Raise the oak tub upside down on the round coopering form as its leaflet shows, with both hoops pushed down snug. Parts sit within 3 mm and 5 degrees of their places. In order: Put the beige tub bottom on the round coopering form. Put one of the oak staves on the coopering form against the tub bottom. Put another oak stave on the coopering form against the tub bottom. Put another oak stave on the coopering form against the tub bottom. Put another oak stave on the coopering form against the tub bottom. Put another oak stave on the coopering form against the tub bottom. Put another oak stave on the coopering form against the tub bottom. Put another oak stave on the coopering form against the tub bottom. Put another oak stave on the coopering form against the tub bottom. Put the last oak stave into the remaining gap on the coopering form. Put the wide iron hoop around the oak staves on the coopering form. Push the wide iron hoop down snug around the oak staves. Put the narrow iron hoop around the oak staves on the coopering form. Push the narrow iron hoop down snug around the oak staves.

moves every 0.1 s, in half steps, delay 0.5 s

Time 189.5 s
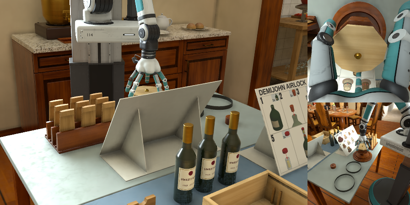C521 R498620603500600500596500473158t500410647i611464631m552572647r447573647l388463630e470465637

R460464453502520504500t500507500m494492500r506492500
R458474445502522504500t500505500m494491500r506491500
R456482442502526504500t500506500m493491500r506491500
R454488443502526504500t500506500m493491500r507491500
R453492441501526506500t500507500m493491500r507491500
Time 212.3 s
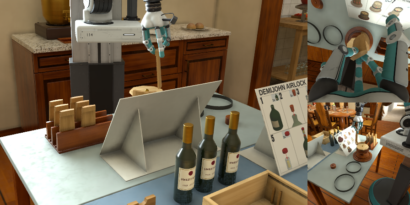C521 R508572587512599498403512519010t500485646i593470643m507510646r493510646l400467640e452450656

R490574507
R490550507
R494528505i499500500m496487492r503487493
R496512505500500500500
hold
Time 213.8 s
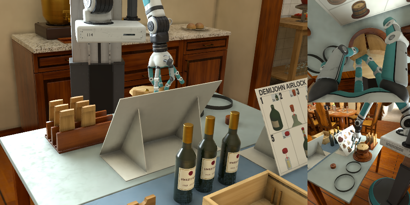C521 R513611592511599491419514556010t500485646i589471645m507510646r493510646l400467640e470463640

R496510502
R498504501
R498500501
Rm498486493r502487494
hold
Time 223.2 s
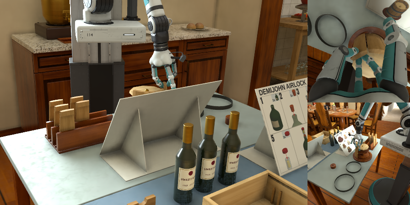C521 R516611605514599503401514491011t500486646i589471645m508511646r492511646l410471645e471462642

R496504502
R496500502
hold
hold
R498502501t500509495m499493497r500494498
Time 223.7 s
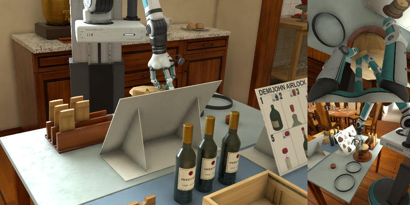C521 R515614604514599503401514491011t500486647i589471645m508511646r492511646l410471645e472464640

Rt500500501m500499500r500499500
R498502501t500499500m501500500r500501500
R498500501m501501500r499501500
R495490498500498500500t500500499
R488476495500492500500t500500499m502501500r499501500
R471468484500480500500t500496499i502499499m504504500r497504500l499500499
R451466471500464500500t500492499i512496493m505507500r495507500l488496493
R430472458500446500500t500489499i513496492m506509500r493508500l484495490
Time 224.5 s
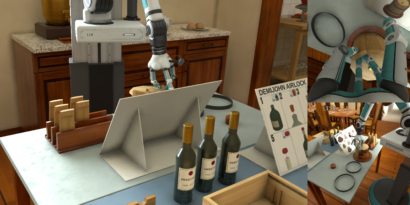C521 R515615604514599503401514491014t500484648i589471645m508511647r492512646l410471645e472464640

R416478447498434501500t500493500i513496492l484495489
R408484442498430501500i512496491l489497491
R406486441498426501500i510497492l492498493
R404492442499424503500t500501500i508497494l495498496
R403494440498426501500l497499497
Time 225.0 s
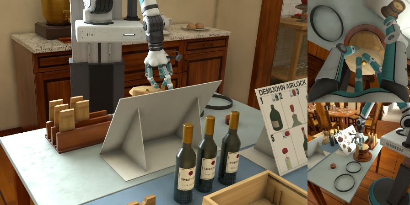C521 R509609601513599505404514476023t500479646i592470644m512515646r489515646l407470644e467461641

R403496440498426501500r500501500
R403498440496424502500i501500499
R406500441496424502500l497499497
R406502441498426501500l496499496
R407506443498428501500
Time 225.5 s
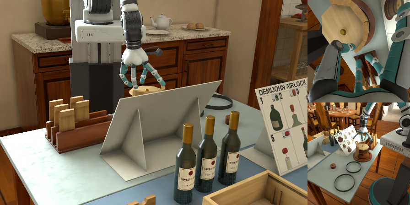C521 R483605584507599512444514418038t500473646i611464631m516522646r484521646l388464630e453462632

R410510445498430501500l496499496
R424512454498440501500
R439512462498450501500l496498496
R457512473498464501500
R471514484498476501500
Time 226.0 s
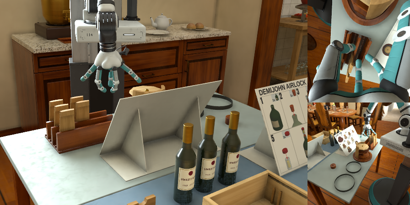C521 R457605567499599512510512401038t500473646i612464629m516522646r484522646l390465632e444466624

R485510492498488501500
R492506497498496501500l499500499
R498504501
hold
Rl498499498
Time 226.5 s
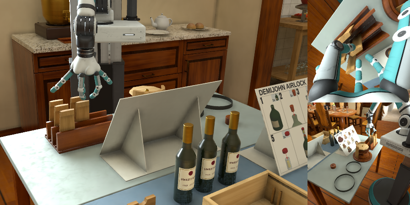C521 R441608557495599510552512415038t500473646i612464629m516522646r484522646l389464631e439470619

hold
R498500501t500501500m499499500r501499500l498499498
R498510501t500504500m497496500r502497500
R498522501t500504500
R499524503t500504500m497496500r503497500
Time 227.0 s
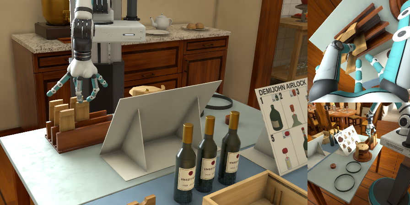C521 R439610556494599509557511418038t500473646i612464629m516522646r484522646l389464631e439471617

R499520503t500504500m497496500r503496500
R499510503t500504500m497496500
Rt500504500m497496500r503496500
Rt500504500m497496500r503496500
Rt500504500m497496500r503496500
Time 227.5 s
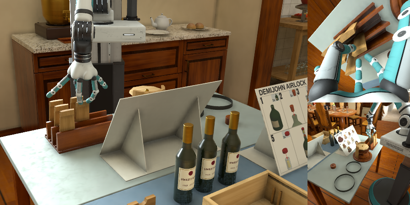C521 R439613556494599509556511418032t500476646i612464629m514519647r485520646l387463629e439473616

Rt500504500m497495500r503496500
Rt500501500m497495500r503496500
Rt500499500m500499499r503496500
R499496503t500504498m498496497r501498498l501500500
R499488503t500512494i497501503m495493495r503495496l503501502
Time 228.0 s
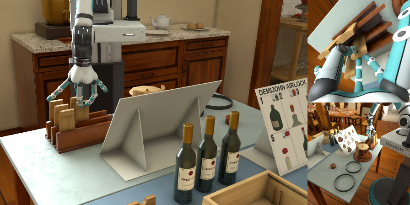C521 R439616556494599509556511418020t500482646i612464629m510514647r489515647l387463629e439474614

R499472503t500517491i495502505m492489493r506491493l506502505
R500446504t500517490i494502505m492487492r507489492l506502505
R507418510500504500500i494502505l506502505
R518394518500510500500i494502505l506502505
R530386527500516500500i494502505l506502504
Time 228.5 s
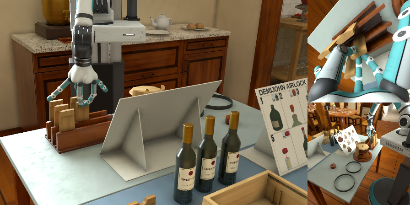C521 R439615556494599509556511418013t500484647i612464629m508511647r492511647l388463630e439474615

R543388538500522500500i494502504r506489493l506502504
R556402550502528499500i494502504m494486491l506502504
R568418561502536499500i495501503l506502504
R577436568503542501500i494502503m494486492l507502504
R585450575502546499500l507502504
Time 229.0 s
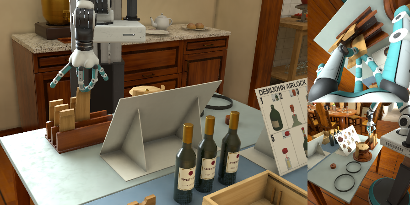C521 R441599558494599509554511416011t500486646i605466636m506511647r493511646l396466636e439465625

R591466579502548499500i496501502l506502503
R595478581504550498500i496501502r505489493
R594488579504550498500
R591494579502550499500
R591498579502550499500
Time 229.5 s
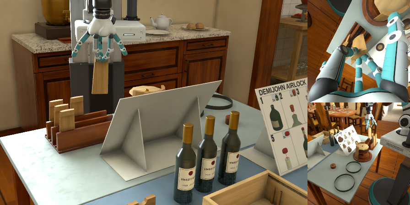C521 R457575572496599510527511404010t500486646i596469642m507511646r493511646l405469642e442452646

R592500580501550497500
R591504583501550497500i499501500m495486491
R588514581501550497500
R580534571503546496500
R566560558503538496500
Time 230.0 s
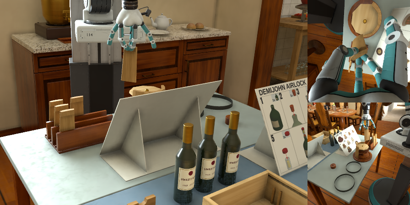C521 R485569595502599511478511403010t500486646i590471645m507511647r493511646l411471645e445447662

R548586540501528497500
R526608523501520497500m496486492r504489494
R506616511501512497500
R494608501
R489590497
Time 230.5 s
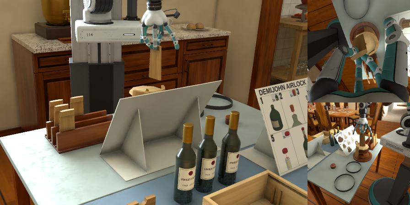C521 R507573614507599510441512420010t500486646i589471645m507510646r493511646l411471645e448447666

R489564497
R493540499
R496520500
R496508502
hold
